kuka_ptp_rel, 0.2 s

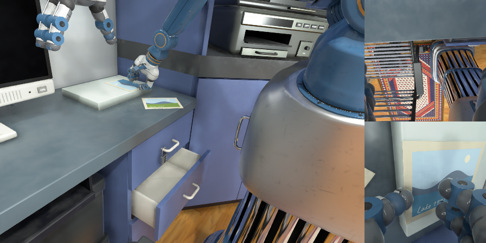R joints -19 77 -29 75 11 1 2, 676 -106 852, 56 0 -83, 83 0 56, 25, tips 0 -24 116, 15 23 117, -15 23 117. L joints -9 34 -25 94 -8 52 83, 502 271 1062, 0 0 -100, 0 -100 0, 115, tips 0 72 116, 15 -71 117, -15 -71 117. Torso joints 255. Camera 104 571 1125, 41 -79 -45, -86 -50 10

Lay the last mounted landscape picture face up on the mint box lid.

R: PTP_REL {A1 0.34, A2 0.54, A3 -0.19, A4 -1.99, A5 -0.04, A6 1.38, A7 0.09}
R: GRIP(23.5)
R: SET_thumb({thumb_x 0.0, thumb_y 1.1, thumb_z 0.4})
